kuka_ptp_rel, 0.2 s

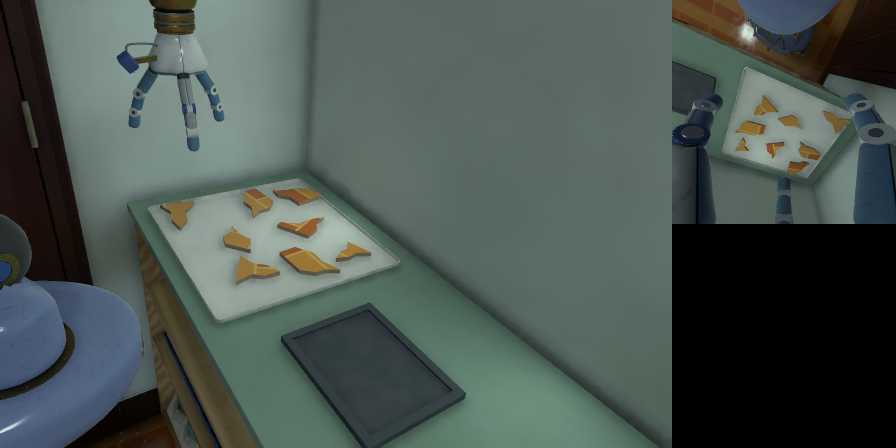R joints -28 -3 5 101 0 82 -57, 348 188 319, 0 0 -100, 0 100 0, 142, tips 0 -82 147, 71 41 147, -71 41 147. Torso joints 480. Base. Camera 208 -641 616, 41 76 -50, 90 -43 8

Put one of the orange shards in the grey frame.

PTP_REL {A1 0.04, A2 -0.31, A3 -0.06, A4 0.23, A5 0.04, A6 0.00, A7 -0.11}
SET_base({forward 14.1, left 49.3, turn_left 2.61})
